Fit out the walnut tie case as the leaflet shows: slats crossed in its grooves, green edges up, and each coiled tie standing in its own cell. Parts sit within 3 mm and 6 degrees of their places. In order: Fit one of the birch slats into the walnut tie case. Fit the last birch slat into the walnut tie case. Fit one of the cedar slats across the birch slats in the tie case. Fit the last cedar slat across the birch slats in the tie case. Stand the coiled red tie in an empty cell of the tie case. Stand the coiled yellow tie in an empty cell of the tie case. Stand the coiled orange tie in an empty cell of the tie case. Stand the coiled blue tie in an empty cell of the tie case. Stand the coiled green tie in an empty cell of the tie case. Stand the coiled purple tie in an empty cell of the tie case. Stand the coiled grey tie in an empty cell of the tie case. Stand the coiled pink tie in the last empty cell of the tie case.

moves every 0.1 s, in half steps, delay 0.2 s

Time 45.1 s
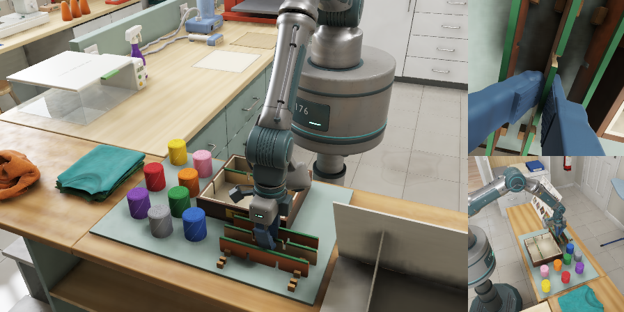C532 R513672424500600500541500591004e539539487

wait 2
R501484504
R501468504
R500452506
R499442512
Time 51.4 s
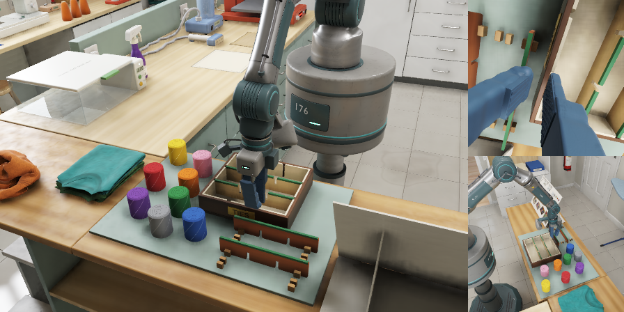C532 R508656439500600501542499591016e537522497

R505496415
R505498431
R505500454
R504500474
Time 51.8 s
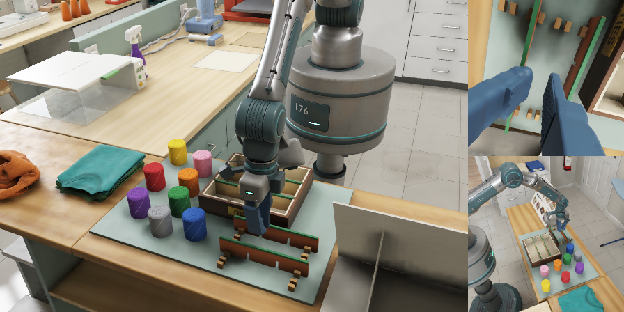C532 R509656420500600502541498591016e539534489

hold
R500496500
R500496502
hold
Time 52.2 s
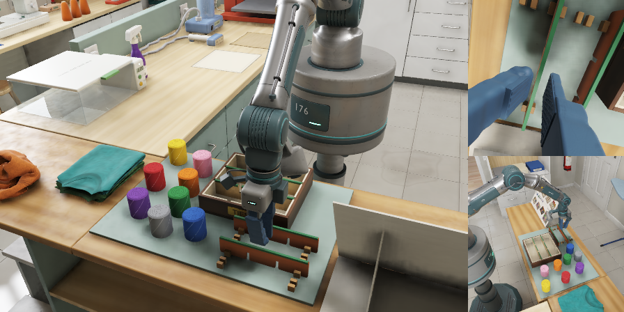C532 R509657416500600501541499591016e539537488

R501500502
R501514504
R499530504498498500500
R500550502
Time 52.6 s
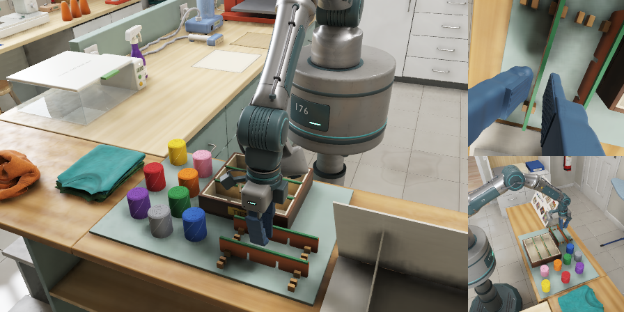C532 R510658416500600501541499591016e539537488

R500560502
R498550500
R499530498
R498512500
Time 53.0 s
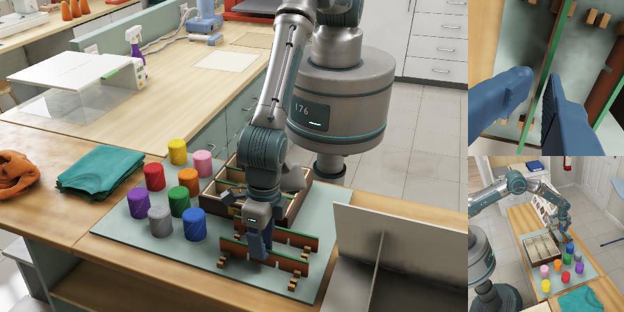C532 R509670416501600500541499591016e538545485

R500502502
hold
R500498502500500500484
hold
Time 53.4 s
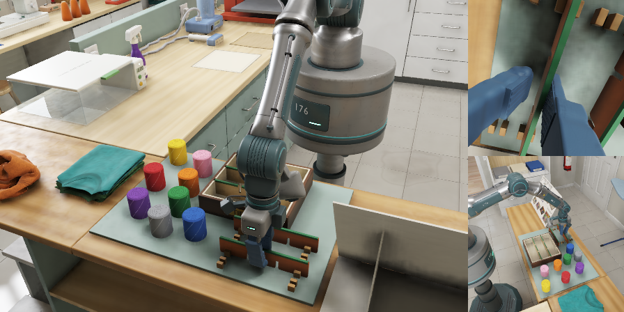C532 R509672415500600500541500591016e538547485

hold
hold
hold
hold
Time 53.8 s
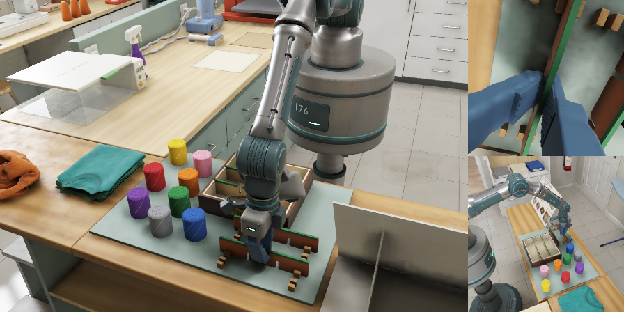C532 R509672415500600500541500591004e538548484

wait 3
R501496504
hold
hold
R501482504
R501468504500500500500
R502454507500502500500
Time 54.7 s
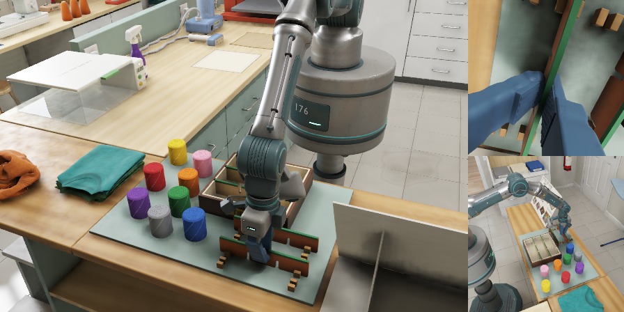C532 R509671415500600500541500591004e538547485

R502448515500508500500
R506444534500526500500
R507446555500544500500
R509456570500556500500
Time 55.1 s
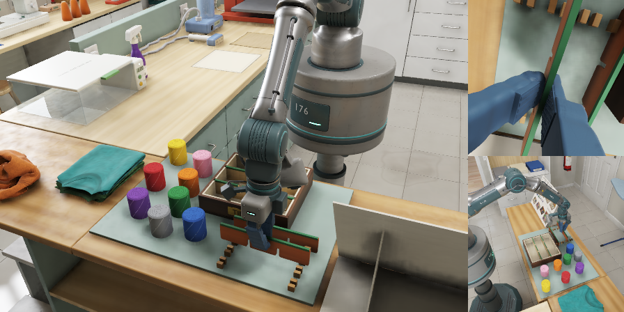C532 R510661419500600500549500587004e539537488

R512470577500560498500
R512484577502562499500
R510492577502562499500
R510496577502560500500
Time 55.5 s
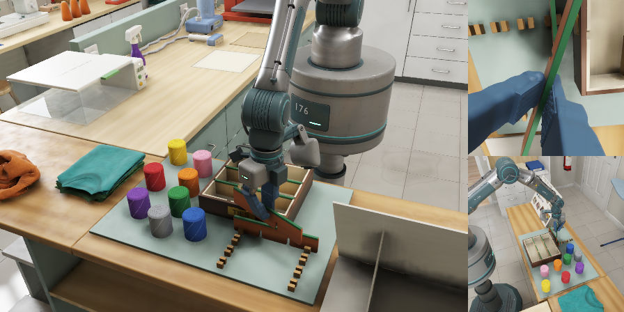C532 R512655434500600500581500558004e540522496

R512498577500560500500
R514498578500562500500
R511498579500562500500
R509496579500560500500
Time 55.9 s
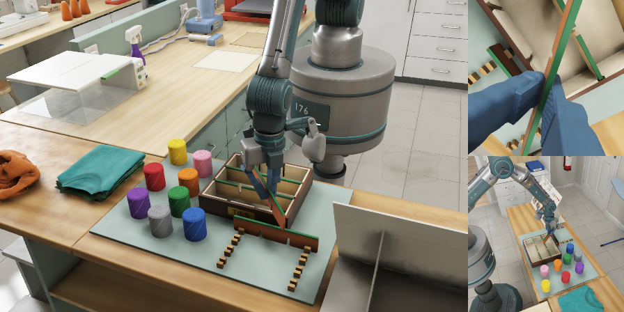C532 R515655450500600500599500516004e540514502

R510498575500558498500
R509500564502552499500
R507504553502544500500
R507508537500530500500
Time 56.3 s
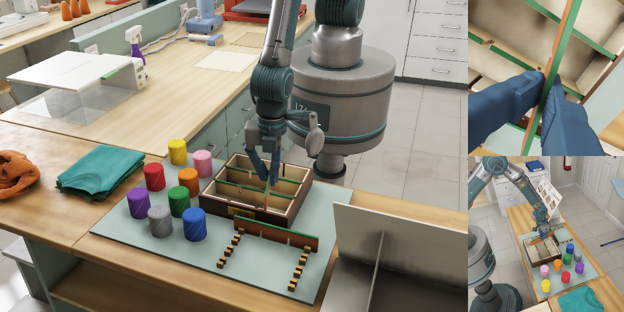C532 R517655465500600500596500473004e540508508

R505510522500516500500
R501504511
hold
R501498504500500500500
